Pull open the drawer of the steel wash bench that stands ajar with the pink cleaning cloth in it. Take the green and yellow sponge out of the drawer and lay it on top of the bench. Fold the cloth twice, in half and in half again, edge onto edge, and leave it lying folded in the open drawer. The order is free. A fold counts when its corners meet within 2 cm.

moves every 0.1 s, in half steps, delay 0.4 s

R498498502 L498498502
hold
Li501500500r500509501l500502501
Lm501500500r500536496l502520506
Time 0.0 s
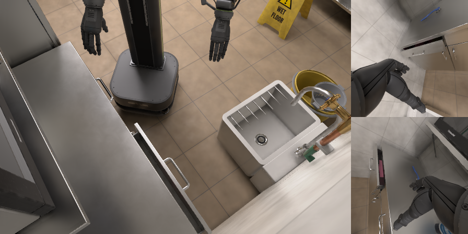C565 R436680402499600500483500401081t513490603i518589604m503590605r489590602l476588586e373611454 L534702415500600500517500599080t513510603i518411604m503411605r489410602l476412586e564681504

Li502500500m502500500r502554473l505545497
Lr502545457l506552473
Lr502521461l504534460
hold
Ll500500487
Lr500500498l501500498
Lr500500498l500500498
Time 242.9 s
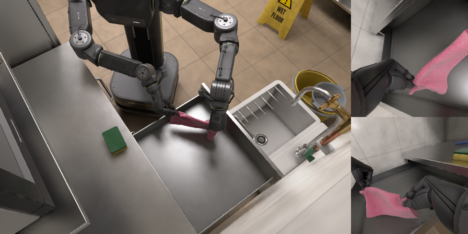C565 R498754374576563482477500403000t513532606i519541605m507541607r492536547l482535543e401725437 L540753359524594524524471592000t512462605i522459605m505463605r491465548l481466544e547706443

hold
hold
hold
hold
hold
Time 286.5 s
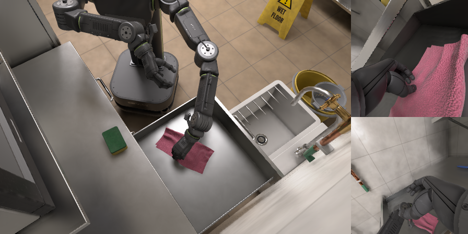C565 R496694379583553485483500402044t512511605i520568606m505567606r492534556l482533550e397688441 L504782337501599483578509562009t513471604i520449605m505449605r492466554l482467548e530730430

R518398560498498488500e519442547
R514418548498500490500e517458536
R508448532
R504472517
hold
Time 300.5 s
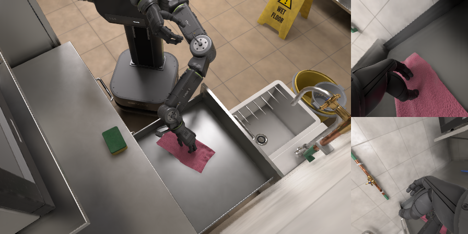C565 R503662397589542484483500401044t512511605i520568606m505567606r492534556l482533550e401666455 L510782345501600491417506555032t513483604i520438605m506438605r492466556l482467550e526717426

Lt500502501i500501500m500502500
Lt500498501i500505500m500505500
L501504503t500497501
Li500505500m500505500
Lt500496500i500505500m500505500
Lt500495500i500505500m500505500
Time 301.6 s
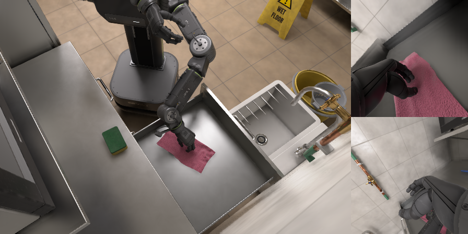C565 R503662397589542484483500401044t512511605i520568606m505567606r492534556l482533550e401667455 L510782345500600491417505555016t513476604i520447605m506447605r492466556l482467550e525717426

Lt500496500i500505500m500506500
Lt500496500i500506500m500506500
Lt500495500i500507499m499506500
Lt500494499i500506498m499501499
L499506502t500495499i499503499m499504499
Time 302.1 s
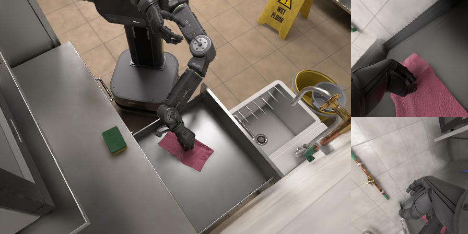C565 R503662397589542484483500401044t512511605i520568606m505567606r492534556l482533550e401667455 L510782345500600491417505555004t513471604i520453606m506456606r492466556l482467550e525717426

Lt501488496i498505498m499507497r500500498l501500499
Lt502483494i497506498m499510496l501500498
Lt502481493i497507497m499510495r500500497
Ll501500498
Lr500500498l501500498
Li498508497r500500498
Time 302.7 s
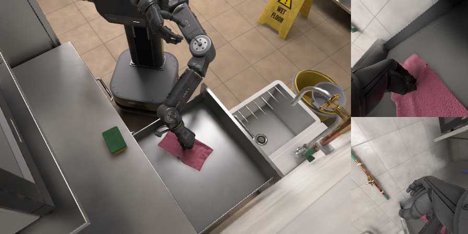C565 R503662397589542484483500401044t512511605i520568606m505567606r492534556l482533550e401667455 L510782345501600491417506555000t512470605i520460605m505459606r492466555l482467550e525717426

Lr500500498l500500498
Lr500500498l500500498
Lr500500498l500500498
L498504504r500500498l500500498
L498488504502502501500r500500498
L499470502r500499498l500499499
L499450502l500499499e503466503
L499434502e501456503
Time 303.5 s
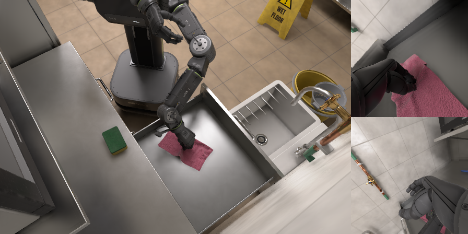C565 R503662397589542484483500401044t512511605i520568606m505567606r492534556l482533550e401667455 L510782345501600491417506555000t512470605i520460605m505459606r492467550l483467545e525717426

L498428504r499499499l500499499e499452502
L498428504e496452500
L493432506e495454502
L488432508r500499499l500499500e494454504
L478434516499500497500e491450505
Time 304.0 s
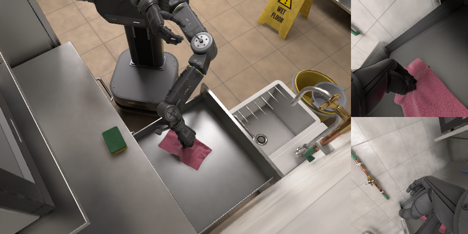C565 R503662397589542484483500401044t512511605i520568606m505567606r492534556l482533550e401667455 L510775345500600491417505556000t512470605i520461605m505459606r492466548l482466543e526713426

L468436523496500494500e487444505
L459440530495500491500r500499500e481442505
L451444533495500491500e476442505
L450452535495500491500e474448504
L453458534497500492500e472450503
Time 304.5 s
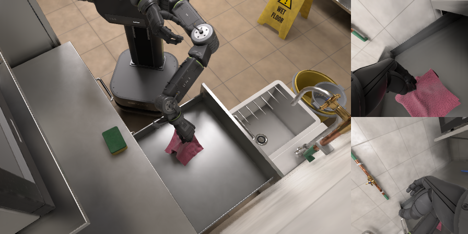C565 R503662396589542484483500401044t512511605i520568606m505567606r492534556l482533550e401667455 L508762346501600491417506556000t512470605i520461605m505459606r491464547l482465543e526704428

L465468526e477462503
L479480517500500496500
hold
hold
hold
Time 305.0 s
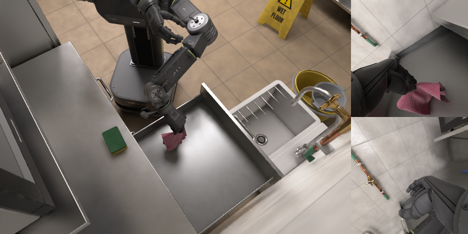C565 R503662397589542484483500401044t512511605i520568606m505567606r492534556l482533550e401667455 L499753352506599487418512556000t512470605i520461605m505459606r492464547l482465543e523692429

hold
hold
hold
hold
hold
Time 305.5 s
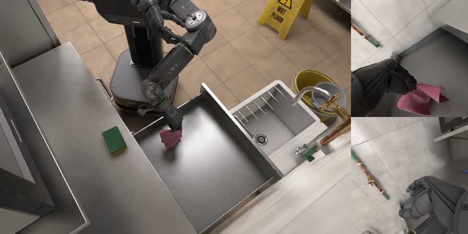C565 R503662396589542484483500401044t512511605i520568606m505567606r492534556l482533550e401667455 L498751353508599487418513556000t512470605i520461605m505459606r492464547l482465543e521689429

hold
hold
hold
hold
hold
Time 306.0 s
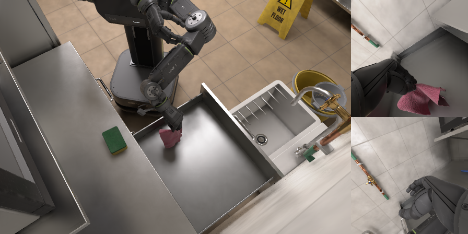C565 R503662397589542484483500401044t512511605i520568606m505567606r492534556l482533550e401667455 L498751353508599488418513556000t512470605i520461605m505459606r492464547l482465543e521689429

hold
hold
hold
hold
hold
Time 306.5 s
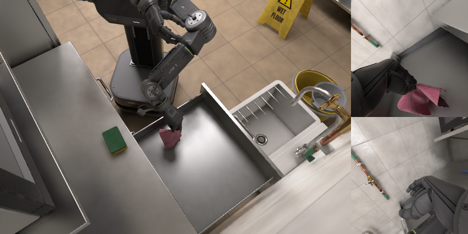C565 R503662397589542484483500401044t512511605i520568606m505567606r492534556l482533550e401667455 L498751353508599488418513556000t512470605i520461605m505459606r492464547l482465543e521689429

hold
hold
hold
hold
hold
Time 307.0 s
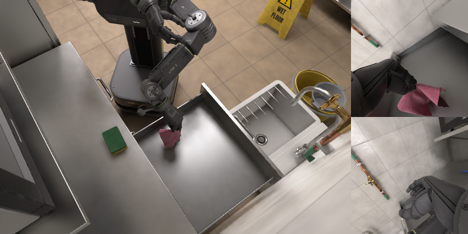C565 R503662397589542484483500401044t512511605i520568606m505567606r492534556l482533550e401667455 L498751353508599488418513556000t512470605i520461605m505459606r492464547l482465543e521689429

hold
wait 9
L503488503502508496500
L511480505503518493500
L518472508505530489500
L525468509506538485500
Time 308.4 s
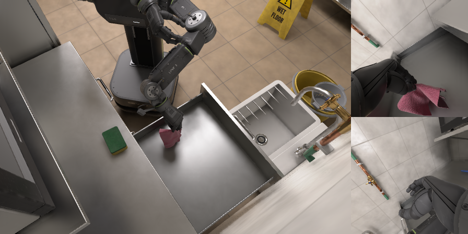C565 R503662397589542484483500401044t512511605i520568606m505567606r492534556l482533550e401667455 L498751353508599488418513556000t512470605i520461605m505459606r492464547l482465543e521689429

L526472509507544483500
L525480509508546482500
L524488510508546482500
L524492510509546480500
L524494510508546482500
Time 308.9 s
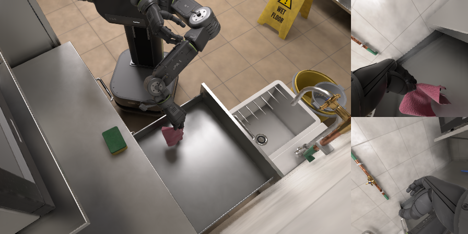C565 R503662397589542484483500401044t512511605i520568606m505567606r492534556l482533550e401667455 L501747354512599489429516568000t512470605i520461605m505459606r492464547l482465543e525688432

L524494510508548482500e545516526
L523496512510548482500e550526526
L526496511510546482500e552536527
L526496511508546482500e550540526
L526496511508546482500e548538530
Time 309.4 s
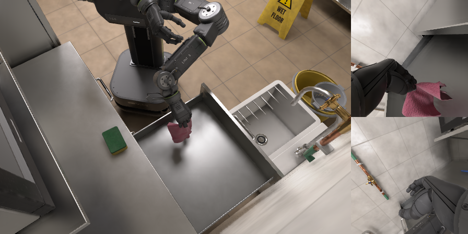C565 R503662397589542484483500401044t512511605i520568606m505567606r492534556l482533550e401667455 L506745355521597489456519588000t512470605i520461605m505459606r492464547l482465543e533687437

L524496510508548482500e544540528
L526496511508546482500e542538529
L526496511508546482500
L526496511508546482500
L526496511508546482500
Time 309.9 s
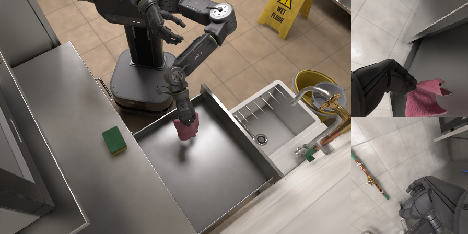C565 R503662396589542484483500401044t512511605i520568606m505567606r492534556l482533550e401667455 L511745357529595488488517598000t512469605i520461605m505460606r492464547l482465543e543693443

L524496510507544483500e526526525
L519496511506538485500
L516498509505528489500
L510498507503518493500
hold
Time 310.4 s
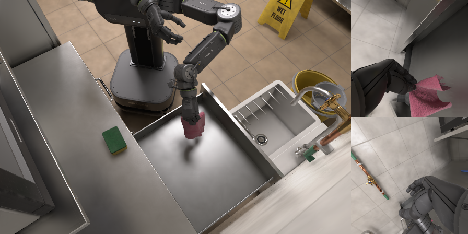C565 R503662397589542484483500401044t512511605i520568606m505567606r492534556l482533550e401667455 L517744359536592483520510597000t513469605i520461605m505460606r492464547l482465543e550699449

hold
hold
hold
hold
hold
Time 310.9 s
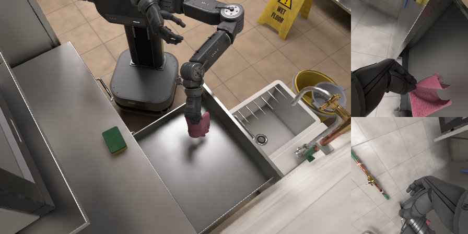C565 R503662397589542484483500401044t512511605i520568606m505567606r492534556l482533550e401667455 L519744359539590479536506593000t513469605i520461605m505460606r492464547l482465543e553702452

hold
hold
hold
hold
hold
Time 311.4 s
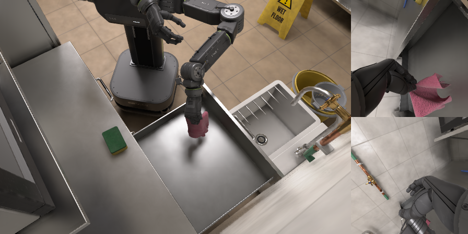C565 R503662397589542484483500401044t512511605i520568606m505567606r492534556l482533550e401667455 L520744359539590479536506593000t513469605i520461605m505460606r492464547l482465543e553702452

hold
hold
hold
hold
hold
hold
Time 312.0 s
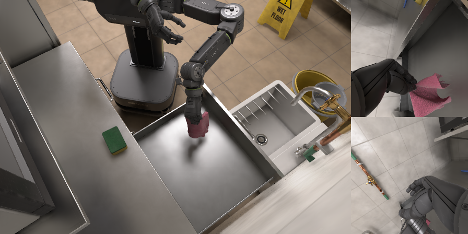C565 R503662397589542484483500401044t512511605i520568606m505567606r492534556l482533550e401667455 L520744359539590479536506593000t513469605i520461605m505460606r492464547l482465543e553702452

hold
hold
hold
hold
hold
L498498504505500498500
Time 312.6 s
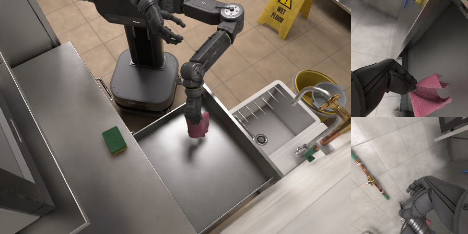C565 R503662397589542484483500401044t512511605i520568606m505567606r492534556l482533550e401667455 L520744359539590479536506593000t513469605i520461605m505460606r492464547l482465543e553702452

L499498508512498498500
L500498511520498498500
L498498514525498498500
L497498516528498497500
L499500517530498496500
L499500517530496496500
L499500517530496496500
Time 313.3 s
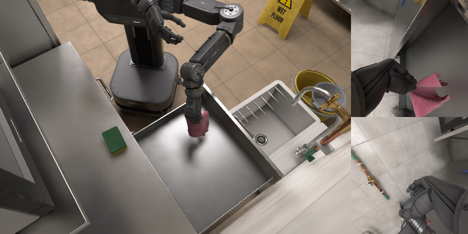C565 R503662397589542484483500401044t512511605i520568606m505567606r492534556l482533550e401667455 L520744361540591486536499593000t513469605i520461605m505460606r492464547l482465543e553701451

L499500517530496496500
L500500515529496498500
L499500513525498498500
L498500510519498497500
L499498508512498497500
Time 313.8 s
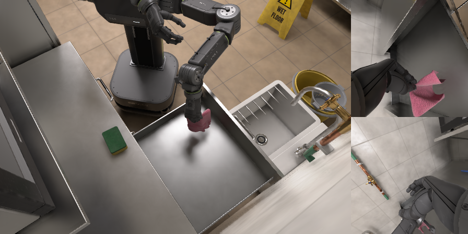C565 R503662397589542484483500402044t512511605i520568606m505567606r492534556l482533550e401667455 L520745364542591505533480592000t513469605i520461605m505460606r492464547l482465543e549698448

hold
L498498504503500499500
hold
hold
hold
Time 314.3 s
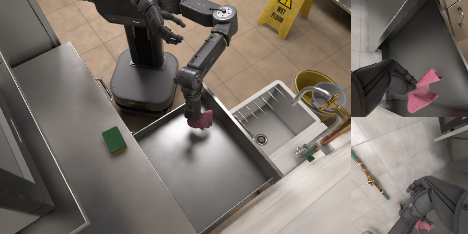C565 R503662396589542484483500402044t512511605i520568606m505567606r492534556l482533550e401666455 L520745366543588518532466589000t513469605i520461605m505460606r492464547l482465543e545697444

hold
hold
hold
hold
hold
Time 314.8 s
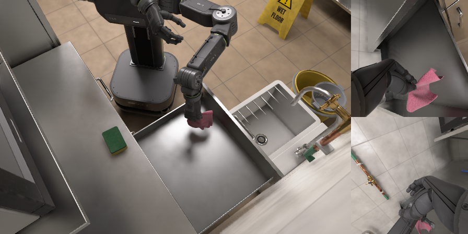C565 R503662397589542484483500401044t512511605i520568606m505567606r492534556l482533550e401667455 L520745366543588519532465588000t513469605i520461605m505460606r492464547l482465543e545697444

hold
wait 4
L499514493500498500500
L497532481
L496544470499496502500
L493548460499494502500e470512469
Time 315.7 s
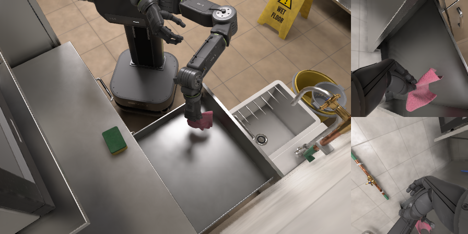C565 R503662397589542484483500401044t512511605i520568606m505567606r492534556l482533550e401667455 L520745366543588519532466588000t513469605i520461605m505460606r492464547l482465543e545697444

L494544454497492503500e465512465
L494540447496490505500e458514460
L494538443496490505500
L495538441495490507500
L494540443493490506500
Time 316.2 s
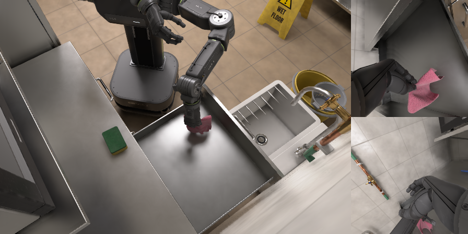C565 R503662396589542484483500402044t512511605i520568606m505567606r492534556l482533550e401667455 L520752361542588520530465589000t513469605i520461605m505460606r492464547l482465543e542698440

L495540446491490507500
L496542448490490509500
L496544448488492508500
L496548450487492510500
L496548450487492510500
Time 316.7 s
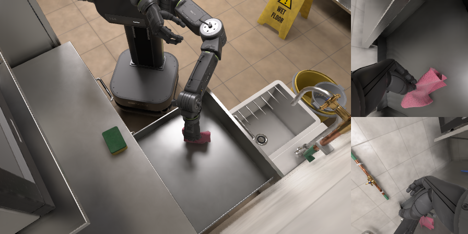C565 R503662396589542484483500402044t512511605i520568606m505567606r492534556l482533550e401667455 L519760350537590521525468592000t513469605i520461605m505460606r492464547l482465543e534702433

L497548453487492510500
L497548453487490510500
L497546453487490510500
L497542457489492510500
L498530471491494507500
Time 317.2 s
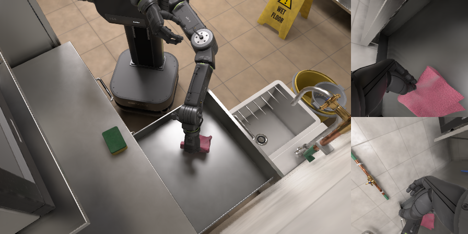C565 R503662397589542484483500402044t512511605i520568606m505567606r492534556l482533550e401667455 L518769339530594517521476595000t513469605i520461605m505460606r492464547l482465543e526709427

hold
hold
hold
hold
hold
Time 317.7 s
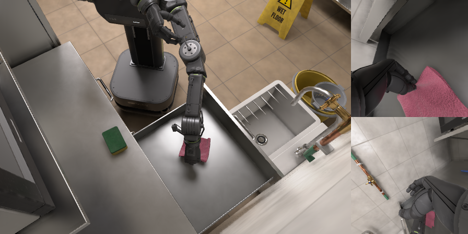C565 R503662396589542484483500402044t512511605i520568606m505567606r492534556l482533550e401667455 L517778331523596513517483597000t513469605i520461605m505460606r492464547l482465543e515719422

hold
hold
L498498506
hold
hold
L498496506
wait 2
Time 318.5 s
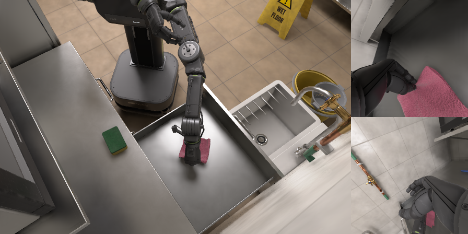C565 R503662397589542484483500401044t512511605i520568606m505567606r492534556l482533550e401667455 L517779330523597512516484597000t513469605i520461605m505460606r492464547l482465543e514720421

hold
L497500501496500498500
L496504498493502497500
L495508496488502497500
L495510496488502497500
L494506498490500498500t501487495i498502499m500505496r500501501l500500501
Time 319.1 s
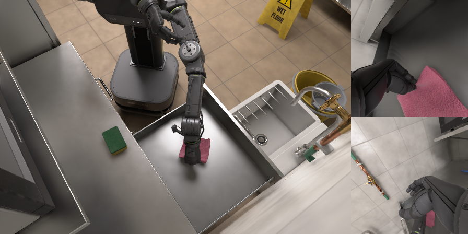C565 R503662397589542484483500401044t512511605i520568606m505567606r492534556l482533550e401667455 L517779330523597512516484597000t513469605i520461605m505460606r492464547l482465543e515720421

L496502498t501492498i499499500m500500498r500501502l500501502
Lt500502499i500490501m500490499r500502507l501502506
L497498501t500497499i501494500m500496499l500502504
L497496501t500504500i500488500m500491500
L497496501t500502500i500495500m500497500r500501502l500500501
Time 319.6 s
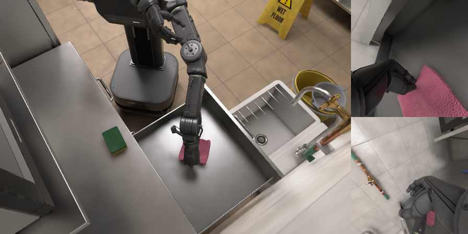C565 R503662397589542484483500401044t512511605i520568606m505567606r492534556l482533550e401667455 L517780329525597505517490598000t513469605i520460605m506459606r492464548l481465543e516720422

L497492501t500508500i500492500m500493500r500500502l501500501
L498492504t500511500i500491500m500490500
L498492504l500500501
Lt500506500l500500501
hold
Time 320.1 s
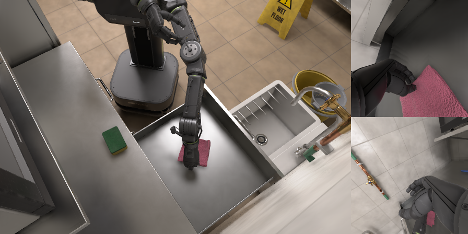C565 R503662397589542484483500401044t512511605i520568606m505567606r492534556l482533550e401667455 L516780328525597505517491598008t512471604i520449605m505450605r492466554l482467548e516721422

L498496504
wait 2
L498478504
L498460506498500499500
Re503502499 L498444510498502499500e523462508
L498442519497506501500e537452516
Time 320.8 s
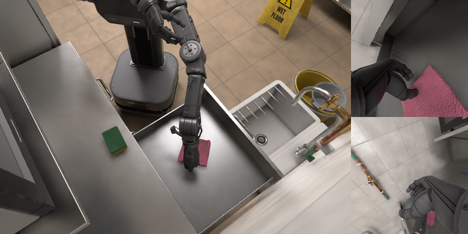C565 R503662397589542484483500401044t512511605i520568606m505567606r492534556l482533550e401667455 L516780328525597505517491598028t512481604i520440605m506440605r492466556l482467550e516720422

L496448535496514505500e562452527
L496454550494522508500
L493462567493530510500
L491464575493534512500
L490470572494530513500
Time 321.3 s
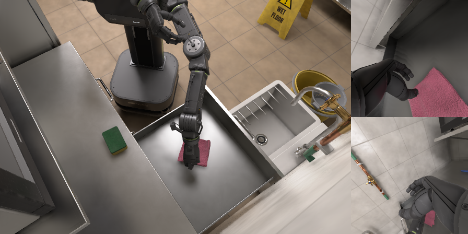C565 R503662397589542484483500401044t512511605i520568606m505567606r492534556l482533550e401667456 L516772329525597503518492598028t512481604i520440605m506440605r492466556l482467550e519715423

L492476560495526511500
L494484539
hold
hold
L498496506
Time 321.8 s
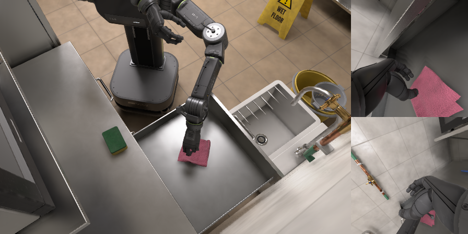C565 R503662397589542484483500401044t512511605i520568606m505567606r492534556l482533550e401667456 L515765341519598494537499593028t512481604i520440605m506440605r492466556l482467550e537709434

hold
hold
L499500506498492504500t500503500i500497500m500497500
L501502507496482505500t500509500i500492500m500492500
L504504511494468508500i500492500m500492500
L507506514491460511500
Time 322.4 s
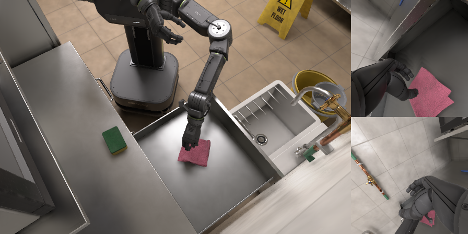C565 R503662396589542484483500401044t512511605i520568606m505567606r492534556l482533550e401667456 L515764344516598492541500591028t512481604i520440605m506440605r492466556l482467550e542708438

L508506517490454513500
L508508517490452513500
L508508517490450513500e509500508
L508508517490450513500e508500508
L506508516489450515500e505500504
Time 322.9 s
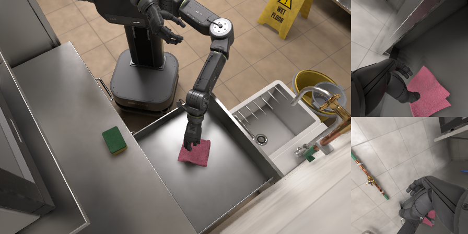C565 R503662397589542484483500401044t512511605i520568606m505567606r492534556l482533550e401667456 L515765345513599492526505596044t512489604i520432605m506432605r492466556l482467550e544708439

L507508518489450515500
L508508517489448515500
L508508517490448513500
L508506517490448513500
L505508518490450513500
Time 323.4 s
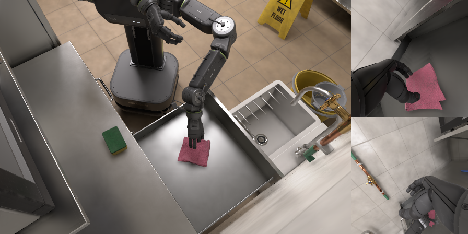C565 R503662397589542484483500401044t512511605i520568606m505567606r492534556l482533550e401667456 L517767348507599488492512599045t512490604i520432605m506432605r492466556l482467550e546708442

L507508518490450513500
L506508516490450513500
L506508516490450513500
L504510515490450513500e487506485
L505510513490452513500e488502488
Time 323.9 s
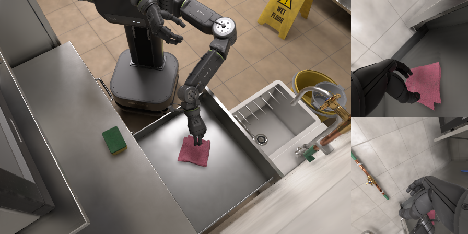C565 R503662397589542484483500401044t512511605i520568606m505567606r492534556l482533550e401667456 L519769351502598483458516589045t512490604i520432605m506432605r492466556l482467550e547710442

L504512511491456511500
L504520511494468508500
L504530511
L502540510499492502500
L501544507
